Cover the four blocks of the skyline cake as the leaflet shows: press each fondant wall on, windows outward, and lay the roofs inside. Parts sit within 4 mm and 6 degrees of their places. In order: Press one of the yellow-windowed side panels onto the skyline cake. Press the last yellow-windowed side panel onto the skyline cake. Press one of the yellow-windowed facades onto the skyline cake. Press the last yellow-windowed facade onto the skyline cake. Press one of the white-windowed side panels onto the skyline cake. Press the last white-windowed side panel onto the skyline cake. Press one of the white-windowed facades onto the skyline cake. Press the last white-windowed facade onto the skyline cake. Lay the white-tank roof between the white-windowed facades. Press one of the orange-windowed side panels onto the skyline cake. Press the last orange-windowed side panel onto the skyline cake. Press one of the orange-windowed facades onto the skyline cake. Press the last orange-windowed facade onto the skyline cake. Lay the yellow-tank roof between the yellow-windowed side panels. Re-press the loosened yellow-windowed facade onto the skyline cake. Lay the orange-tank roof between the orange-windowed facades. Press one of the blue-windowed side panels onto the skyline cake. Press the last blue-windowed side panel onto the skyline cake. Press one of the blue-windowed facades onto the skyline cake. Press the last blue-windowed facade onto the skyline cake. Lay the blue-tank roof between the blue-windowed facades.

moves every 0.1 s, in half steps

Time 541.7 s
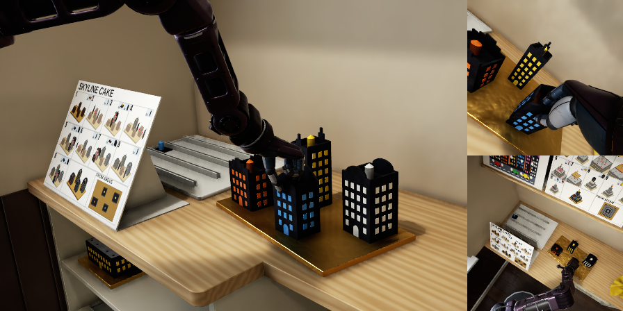C518 R516591485508600504586491550002t513530605i520543605m505545605r492534555l482533549e472493443

Ri499496499m500498499
Rm500497499l500500498
R496498499r500500498
R489496496r500500498l500501498
R481490492
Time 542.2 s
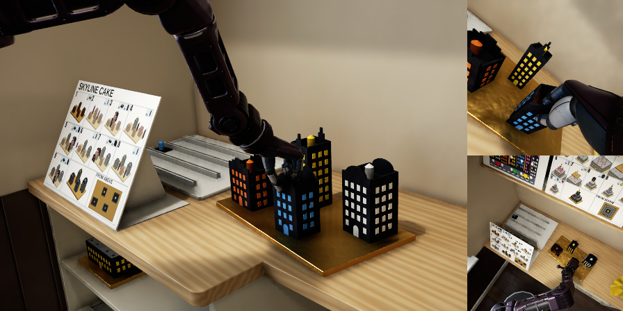C518 R516591485508600504586491550001t513531604i520543606m506545605r492534551l482533546e472493442

R476474489501500496500
R474456488504500493500
R479434492506500491500r500501499l500501499
R486418497506500489500
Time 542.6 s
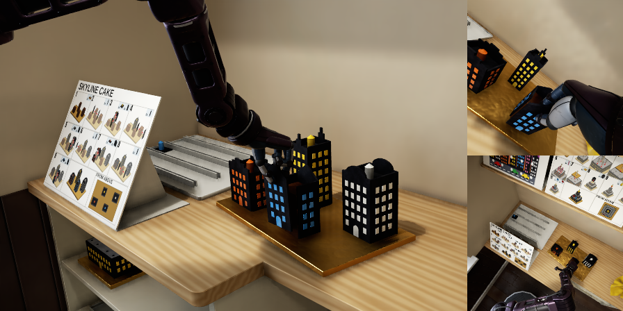C518 R512584483512599506586487549001t513531605i520543606m506545605r492534550l482534545e470487437

R493410496506500489500
R495410497506498489500
R498418500506500491500e476448479
R498430502504500491500e478454489
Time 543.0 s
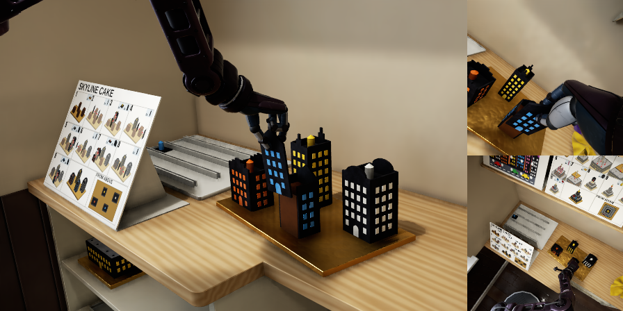C518 R511569482518598510585479549001t513531605i520543606m506545605r492535550l482534545e465476430

R498442502504500493500e481464492
R498452502503500495500
R498470502
hold
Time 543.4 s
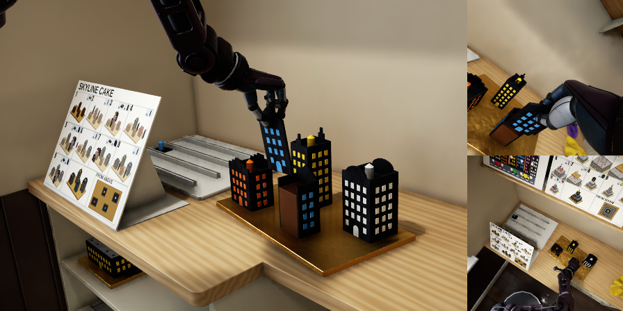C518 R512558482522597512584475548001t513531605i520543606m506545605r492535550l482534545e462469429

R498498502
hold
hold
hold
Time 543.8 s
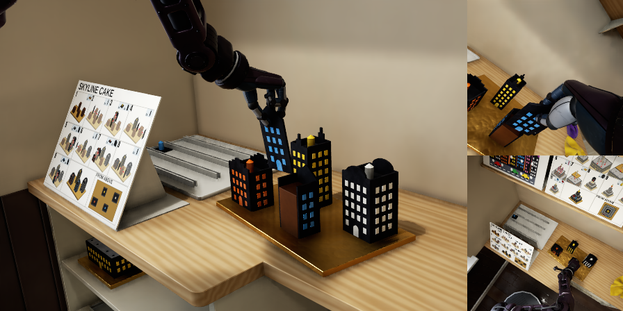C518 R512558482522597512584475548001t513531605i520543606m506545605r492535550l482534545e462469429

hold
hold
R498502502502506500500
R498506502504514501500
